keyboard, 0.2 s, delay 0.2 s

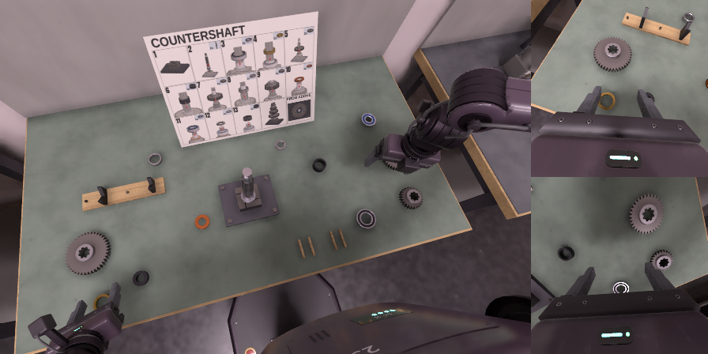R 340 606 262, 2 100 6, 98 0 -18, 91. L -337 656 -46, -31 76 57, 87 -1 49, 65. Base. Camera 1577, 4 94 35, 100 -5 0

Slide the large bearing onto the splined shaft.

R> d3 f5 s2 q4 L> a6 f3 s6 i3 e3 j1
